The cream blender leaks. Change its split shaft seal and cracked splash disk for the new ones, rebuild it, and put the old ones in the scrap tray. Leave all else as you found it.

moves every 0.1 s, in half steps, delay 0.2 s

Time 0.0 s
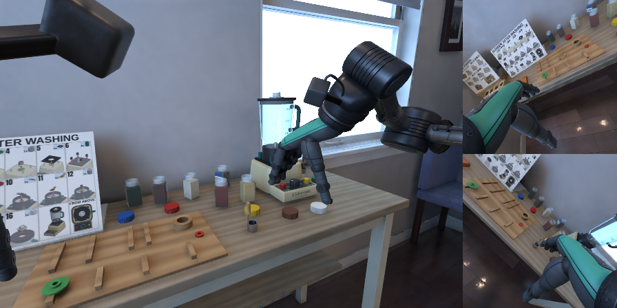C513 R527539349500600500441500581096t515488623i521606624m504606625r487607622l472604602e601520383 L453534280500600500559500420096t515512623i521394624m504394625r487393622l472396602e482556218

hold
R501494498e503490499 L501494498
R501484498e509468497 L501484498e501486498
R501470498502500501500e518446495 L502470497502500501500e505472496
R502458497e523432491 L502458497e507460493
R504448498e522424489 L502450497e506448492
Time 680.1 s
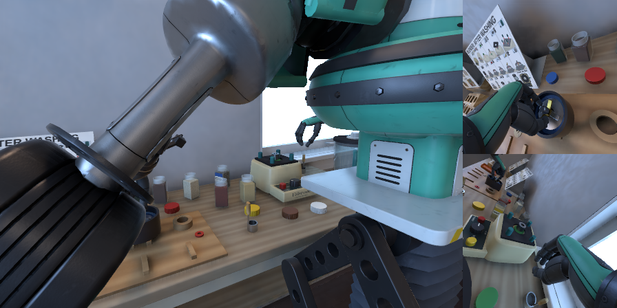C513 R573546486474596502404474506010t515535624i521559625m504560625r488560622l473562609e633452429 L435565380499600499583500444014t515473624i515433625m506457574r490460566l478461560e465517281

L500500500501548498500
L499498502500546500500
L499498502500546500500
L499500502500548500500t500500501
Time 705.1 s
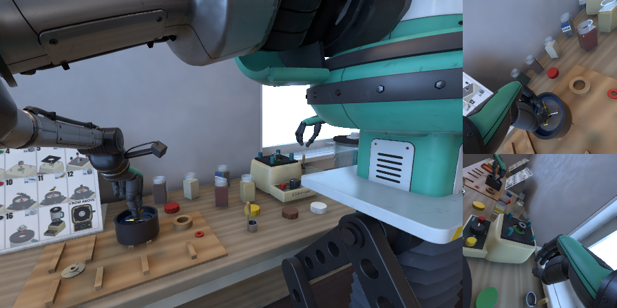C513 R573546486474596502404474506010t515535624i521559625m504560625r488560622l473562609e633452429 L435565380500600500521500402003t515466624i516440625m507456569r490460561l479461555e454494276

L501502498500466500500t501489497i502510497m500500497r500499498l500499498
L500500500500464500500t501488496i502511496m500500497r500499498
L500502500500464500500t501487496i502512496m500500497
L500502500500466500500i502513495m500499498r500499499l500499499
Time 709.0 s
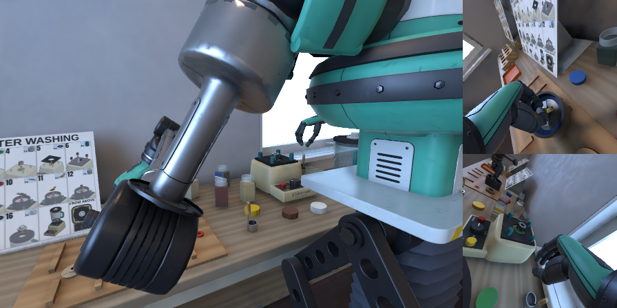C513 R573546486474596502404474506010t515535624i521559625m504560625r488560622l473562609e633452429 L435566380500600500598499521012t515472624i515433625m507456565r490458557l479460552e473532302

Lm500500506r500499503
Lm500501503r500500502
L500498500500502500500m500500502r500500502l500500502
L500496500500508500500m500500502
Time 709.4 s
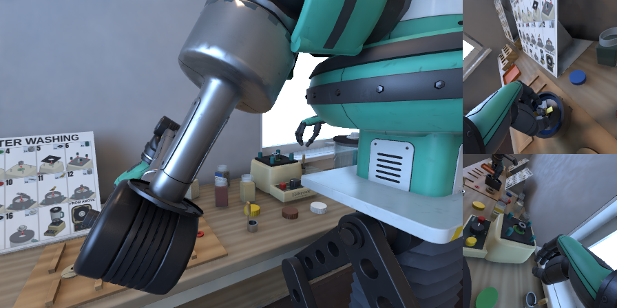C513 R573546486474596502404474506010t515535624i521559625m504560625r488560622l473562609e633452429 L435566380500600500598500521017t515476624i515430625m506457572r490459563l478461558e473532302

L500496500500516500500r500501501
L501496498500526500500r500501501
L501498498500534500500
L500498500500540500500
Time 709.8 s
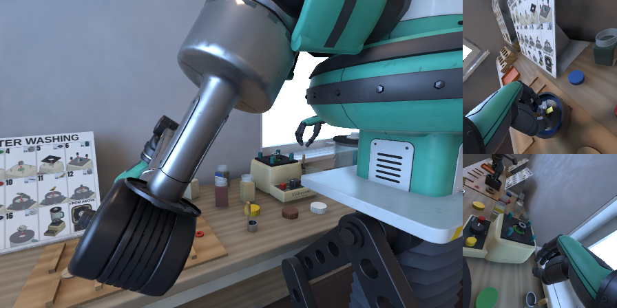C513 R573546486474596502404474506010t515535624i521559625m504560625r488560622l473562609e633452429 L435565380500600500599500511017t515476624i515430625m506457574r490460566l478461560e472531299

L500498500500540500500
L500498500502540501500
L499498502502540501500e484468460
L499500502500540500500e483466464
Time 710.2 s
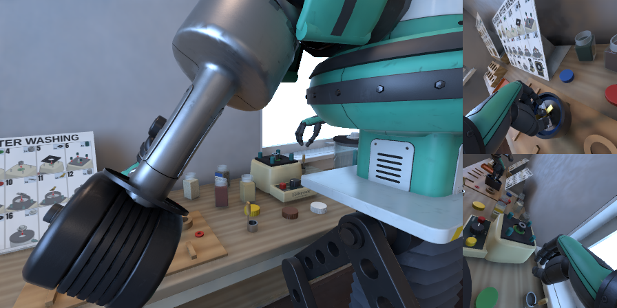C513 R573546486474596502404474506010t515535624i521559625m504560625r488560622l473562609e633452429 L435565380500600500599500487017t515476624i515430625m506457574r490460566l478461560e469526291

L498498499500538500500e485468465
L500498500501538498500e489468466
L500498500501540498500
L500498500500540500500
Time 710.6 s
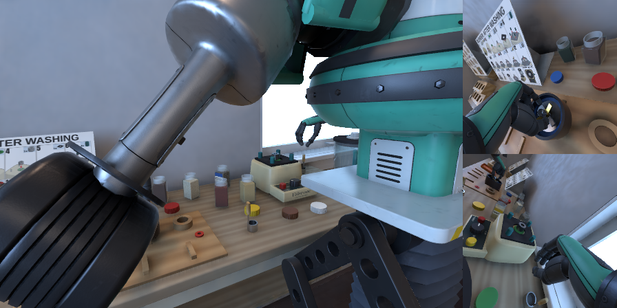C513 R573546486474596502404474506010t515535624i521559625m504560625r488560622l473562609e633453429 L435565380500600500592500460017t515476624i515430625m506457574r490460566l478461560e466519284

L499500497500538500500
L500500500502538501500
L500498500502540501500
L500498500500540500500
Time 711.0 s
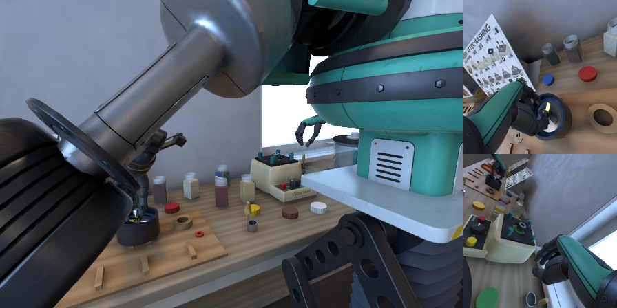C513 R573546486474596502404474506010t515535624i521559625m504560625r488560622l473562609e633452429 L435564380500600500577500436017t515476624i515430625m506457574r490460566l478461560e464513279

L498498499501540498500
L498498499501538498500
L500498500500538500500
L500498500500540500500
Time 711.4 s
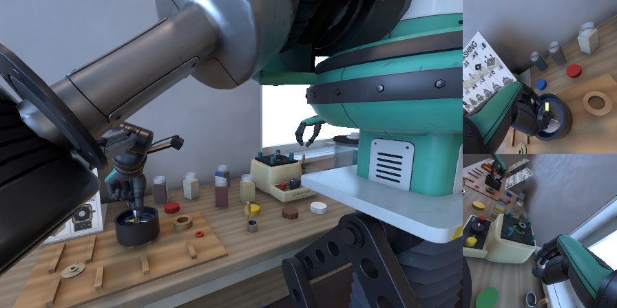C513 R573546486474596502404474506010t515535624i521559625m504560625r488560622l473562609e633452429 L435564380500600500556500417017t515476624i515430625m506457574r490460566l478461560e461506276

L499498502500540500500
L500498500500540500500
L500500500500540500500
L498500499501538498500
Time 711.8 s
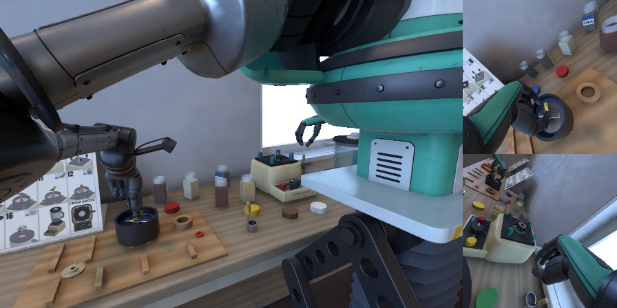C513 R573546486474596502404474506010t515535624i521559625m504560625r488560622l473562609e633452429 L435564380500600500531500405017t515476624i515430625m506457574r490460566l478461560e456498276

L500500500501538498500e477468513
L500500500500540500500
L500502500500540500500
L499502502500538500500
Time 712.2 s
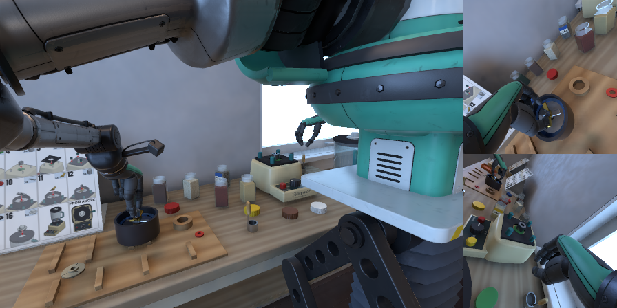C513 R573546486474596502404474506010t515535624i521559625m504560625r488560622l473562609e633453429 L435564380500600500504500400017t515476624i515430625m506457574r490460566l478461560e452492278

L500502500500532500500
L500500500500522500500
L500498500500512500500
L500498500500506500500
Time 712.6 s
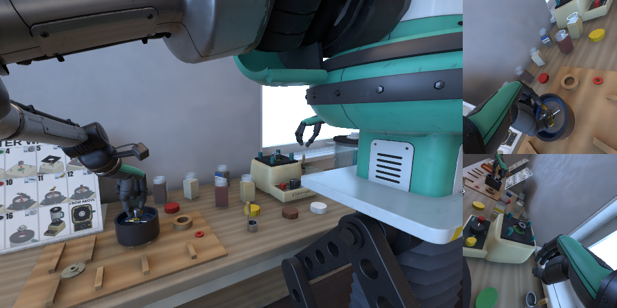C513 R573546486474596502404474506010t515535624i521559625m504560625r488560622l473562609e633452429 L435565380500600500480500402017t515476624i515430625m506457574r490460566l478461560e450491281

hold
hold
L502500494t500498500i500502500
L502500489
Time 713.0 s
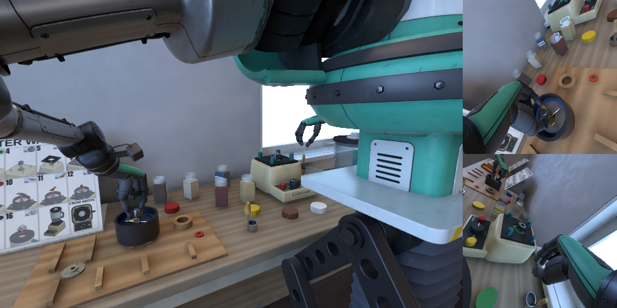C513 R573546486474596502404474506010t515535624i521559625m504560625r488560622l473562609e633452429 L435564380500600500476500403017t515476624i515430625m506457574r490460566l478461560e449491281

L502500489t501493499i501507499m500500498r500500499l501500498
Lt500501500i500501500m500499500r500499500l501500500
Lt500496499i500504499m500499500l500500499
Lt499501501i499499501m500500501r500500501l500500501
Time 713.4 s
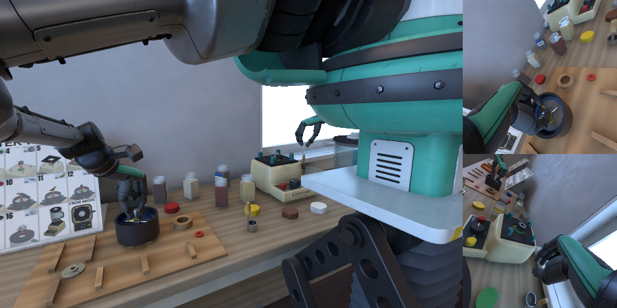C513 R573546486474596502404474506010t515535624i521559625m504560625r488560622l473562609e633452429 L435564379500600500476500403011t515472624i516434625m506457573r490460565l479461559e451492280

Lt500497500i500503500r500500499l500499500
Lt500499501r500501500l500500501
Lt500496500i500505500
Lt500496500r500500501
Lt500495500i500504500
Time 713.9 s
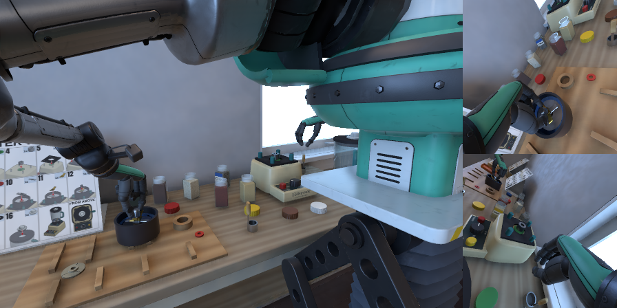C513 R573546486474596502404474506010t515535624i521559625m504560625r488560622l473562609e633452429 L435564379500600500476500403008t515470624i516437625m507457574r490460566l479461560e451492280

Lt500498500i500501500
L500500500t500496498i501506498r500500499l500500499
L500502500t501491497i502511497m500500497r500500497l501500497
Lt501487495i502514495
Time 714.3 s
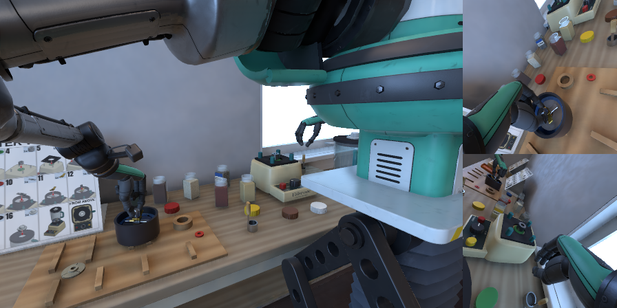C513 R573546486474596502404474506010t515535624i521559625m504560625r488560622l473562609e633452429 L435564379500600500476500403005t515467625i515439626m507457574r490460566l479461560e451492280

L500502500t501487496m500500497r500500497l501499497
Lt501487496m500500497r500500497l501500497
L500502500m500500497r500500497l500500498
Lm500500497r500500497l500500498
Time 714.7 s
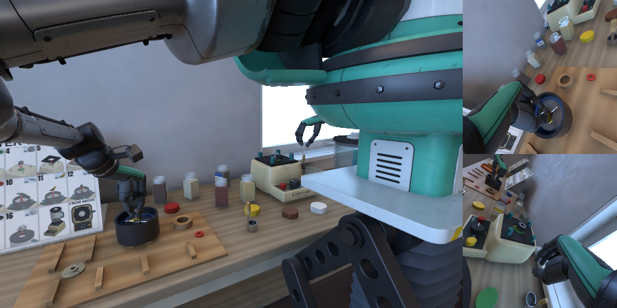C513 R573546486474596502404474506010t515535624i521559625m504560625r488560622l473562609e633452429 L435565379500600500476500403003t515467624i516441625m507456570r490460562l479461556e450492280

hold
Lm500500497r500499497l500499498
L500502500500498500500
L500502500500494500500m500500497l500499498
L500500500500486500500m500500497r499499498
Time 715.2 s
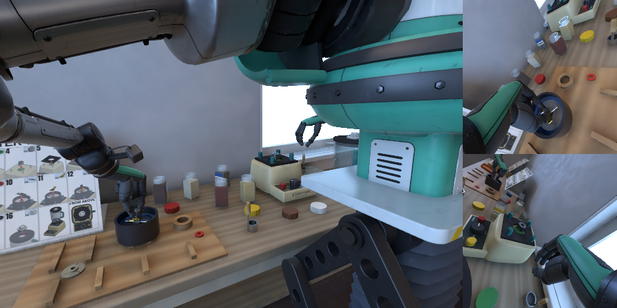C513 R573546486474596502404474506010t515535624i521559625m504560625r488560622l473562609e633452429 L435565379500600500476500403003t515467624i516441625m507456566r491460558l479460553e450492280

L500500500500476500500
L501502498500468500500m500499499r500499499l500499499
L501502498500466500500
L501502498500466500500r500498499
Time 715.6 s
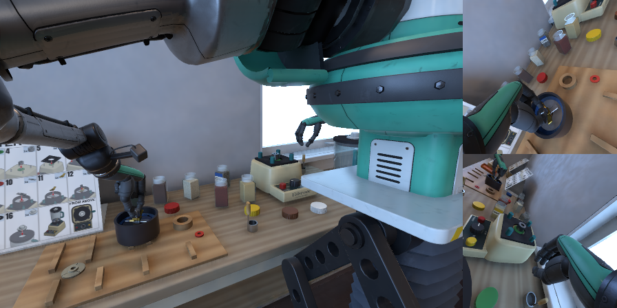C513 R573546486474596502404474506010t515535624i521559625m504560625r488560622l473562609e633452429 L435565379500600500488500401003t515467624i516441625m507456563r490459556l478459551e452492278

L500500500500466500500
L500500500500464500500
L500502500500464500500
L500502500500466500500
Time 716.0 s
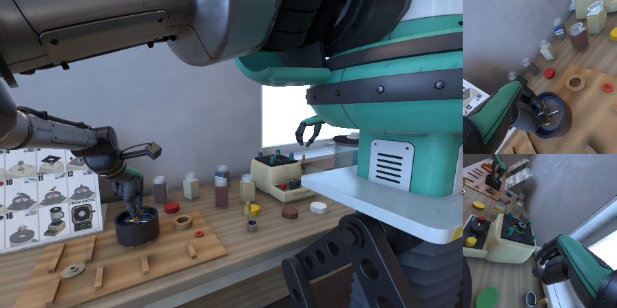C513 R573546486474596502404474506010t515535624i521559625m504560625r488560622l473562609e633452429 L435565379500600500512500401003t515466624i516441625m507455563r490457556l478458551e455495276

L500502500500466500500
L500502500500466500500
L502500501500464500500
L500502500500464500500
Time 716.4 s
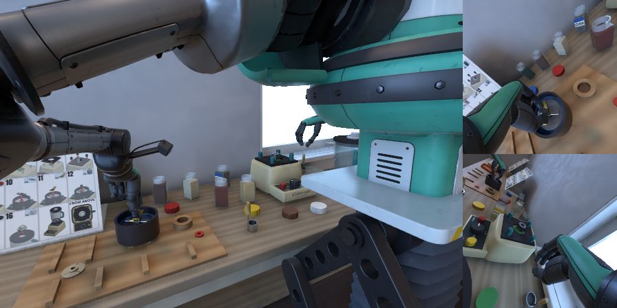C513 R573546486474596502404474506010t515535624i521559625m504560625r488560622l473562609e633452429 L435565379500600500536500407003t515466624i516441625m507455563r490457556l478458551e459500274

L500502500500466500500
L500502500499466502500t503487496
L500500500499466502500
L502502501500466500500
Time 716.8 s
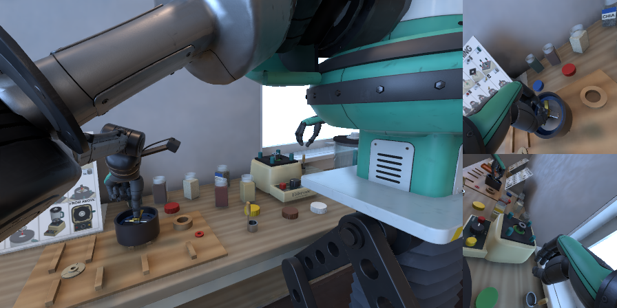C513 R573546486474596502404474506010t515535624i521559625m504560625r488560622l473562609e633452429 L435565379500600501558500418003t515466624i516441625m507455563r490457556l478458551e462507275

L500502500500466500500
L500502500500464500500
L500502500498464499500
L502502501498466499500
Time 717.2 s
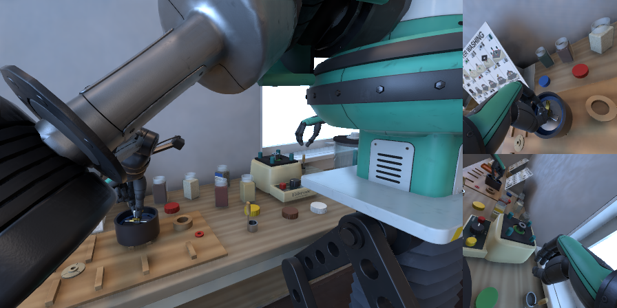C513 R573546486474596502404474506010t515535624i521559625m504560625r488560622l473562609e633452429 L435565379500600501576500435003t516467624i516441625m507455563r490457556l478458551e466514278

L502500501500466500500
L500502500500466500500
L500502500500466500500
L500502500497466501500
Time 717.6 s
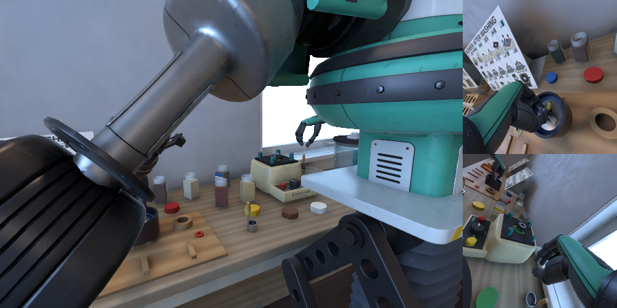C513 R573546486474596502404474506010t515535624i521559625m504560625r488560622l473562609e633452429 L435565379500600501590500456003t516467624i516441625m507455563r490457556l478458551e468520283

L500502500497466501500
L500500500500466500500
L500502500500466500500
L500502500500464500500
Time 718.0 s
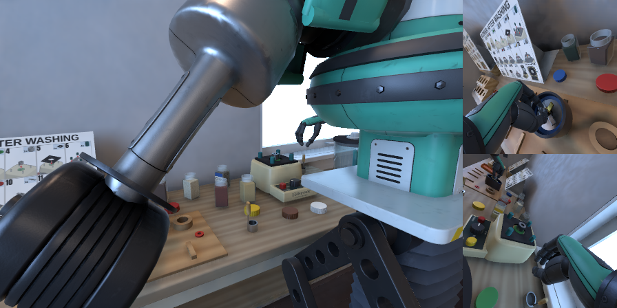C513 R573546486474596502404474506010t515535624i521559625m504560625r488560622l473562609e633452429 L435565379500600500598500478003t516466624i516441625m507455563r490457556l478458551e470526289

L499502502498464499500
L500502500498466499500
L500500500500468500500
L500502500500474500500
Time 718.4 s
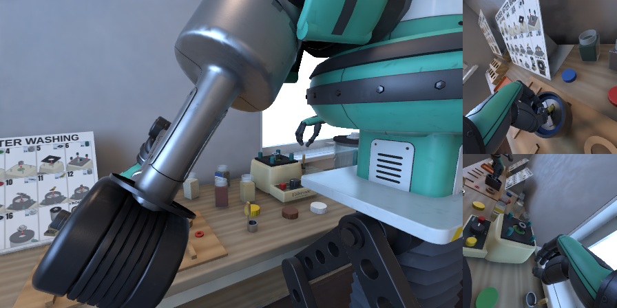C513 R573546486474596502404474506010t515535624i521559625m504560625r488560622l473562609e633452429 L435565380500600500600500503003t516466624i516441625m507455563r490457556l478458551e472531297

L499502502500480500500
L500502500498488499500
hold
L500500500
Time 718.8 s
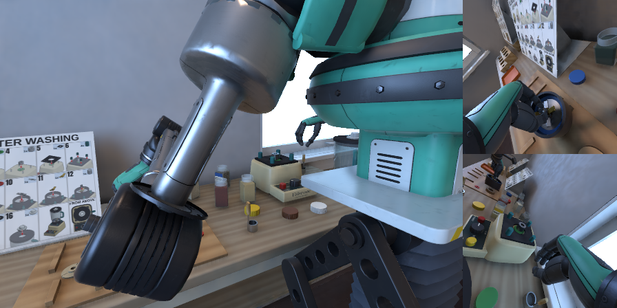C513 R573546486474596502404474506010t515535624i521559625m504560625r488560622l473562609e633452429 L435565380500600501598500520003t516466624i516441625m507455563r490457556l478458551e474533301

hold
hold
Lt500490497i501509497
Lt500497499i500503499
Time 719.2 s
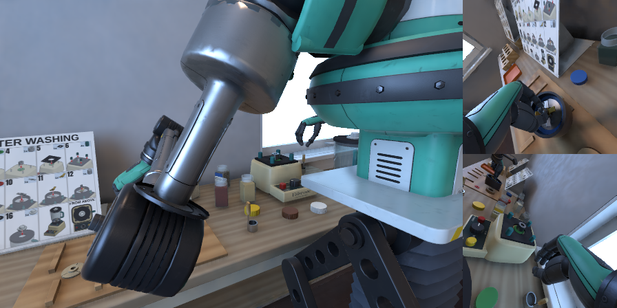C513 R573546486474596502404474506010t515535624i521559625m504560625r488560622l473562609e633452429 L435565380501600500598499521003t516466624i516441625m507455563r490457556l478458551e474533302

Lt500501500i500499500
Lt500501500i500499500
Lt500502500i500498500
Lt501502500i500498500
Lt500506500i499494500m500500502r500501501l500501501
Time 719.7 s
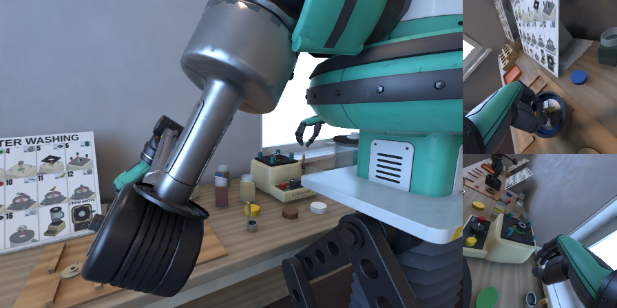C513 R573546486474596502404474506010t515535624i521559625m504560625r488560622l473562609e633452429 L435565380501600500598499521006t516469624i516439625m507455563r490457556l478458551e474533302

Lt500506500i500493500m500501505r500501502
Lt499505500m500501503r500502506l501502505
Li500497500m500502505r500501504l501501504
L500498500m499500506r500501506l501502504
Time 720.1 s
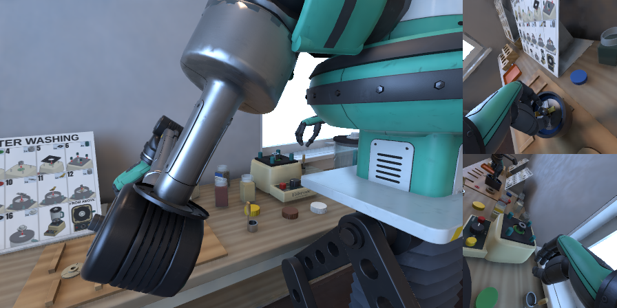C513 R573546486474596502404474506010t515535624i521559625m504560625r488560622l473562609e633452429 L435565380501600500598499521015t515475624i516432625m507456567r490458558l478460553e474533302

L500498500500504500500m499500506r500501505l500500504
L500496500502512501500m500500502
L500496500502522501500m500500502l500500502
L501496498499532502500m500499501r500500501
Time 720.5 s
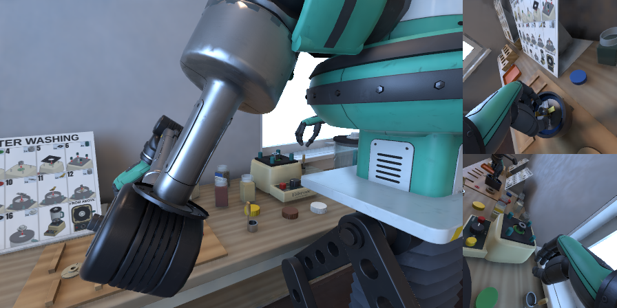C513 R573546486474596502404474506010t515535624i521559625m504560625r488560622l473562609e633452429 L435565380500600500598499518017t515476624i515430625m506457573r490460565l479461558e474533301

L500496500500538500500
L498498499500538500500
L500498500500538500500
L500498500500540500500
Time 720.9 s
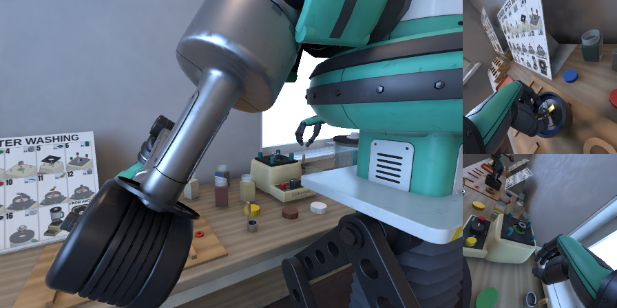C513 R573546486474596502404474506010t515535624i521559625m504560625r488560622l473562609e633452429 L435564380500600500600500494017t515476624i515430625m506456574r490460566l479461559e472529294

L500498500500540500500e484468460
L500498500500540500500e484466460
L500498500503540499500e486468464
L500498500503540499500e489468466
